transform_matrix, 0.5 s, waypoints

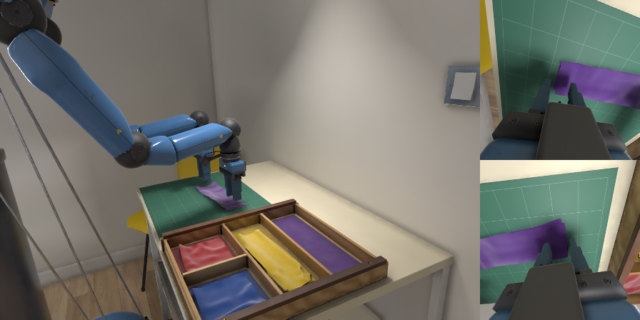R 565 -79 841, -1 -1 -100, 8 -100 1, 37. L 539 153 842, -1 1 -100, 9 -100 -1, 37. Base. Camera 195 -1021 1286, 37 88 -31, 91 -41 -7
right matrix: 0.996 0.084 -0.007 0.565 0.084 -0.996 -0.006 -0.079 -0.007 0.006 -1.000 0.841; gripper: 0.037
left matrix: 0.996 0.091 -0.007 0.539 0.091 -0.996 0.009 0.153 -0.006 -0.009 -1.000 0.842; gripper: 0.037
base: 0.000 0.000 0.000

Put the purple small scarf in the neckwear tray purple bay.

right matrix: 0.996 0.085 -0.002 0.565 0.085 -0.996 0.017 -0.079 0.000 -0.017 -1.000 0.828; gripper: 0.042
left matrix: 0.996 0.091 -0.006 0.538 0.091 -0.996 -0.021 0.153 -0.008 0.021 -1.000 0.829; gripper: 0.042
